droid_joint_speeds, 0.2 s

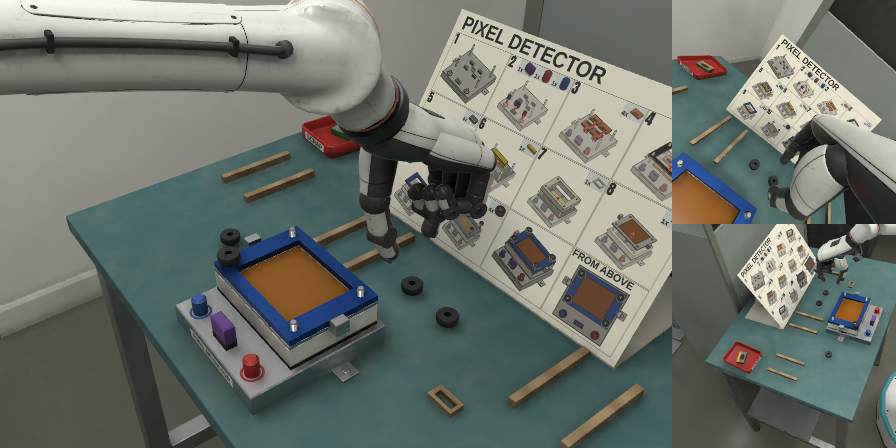R joints 22 -1 104 -2 48 -31, 604 -169 133, -1 0 -100, 99 -17 -1, 24, tips 21 34 176, 22 98 178, 9 62 105, -14 57 93, -30 56 84. Torso joints 355. Base. Camera 68 -517 611, 61 52 -59, 64 -77 -2

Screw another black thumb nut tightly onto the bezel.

[0.28, 0.30, -0.33, 0.67, 0.37, -1.50, 0.82, 0.000, 0.000, 0.000, 0.000, 0.000, 0.000, 0.000, 0.000, 0.000, 0.000, 0.000, 0.000, 0.000, 0.000, 0.000, 0.000, 0.000, 0.000, 0.00]
